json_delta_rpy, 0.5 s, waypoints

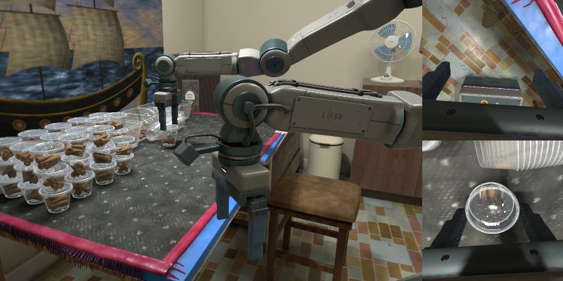R 645 -668 76, 0 0 -100, -69 -72 0, 71. L 707 33 72, 0 0 -100, 0 -100 0, 110. Camera 912 452 364, -34 -89 -29, -93 36 0

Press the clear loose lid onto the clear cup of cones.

{"right": {"position": {"x": 1.7, "y": -0.9, "z": -22.0}, "rotation": {"roll": -0.3, "pitch": -0.4, "yaw": -0.1}, "grip": 0.59}, "left": {"position": {"x": 0.5, "y": -0.3, "z": 0.4}}}
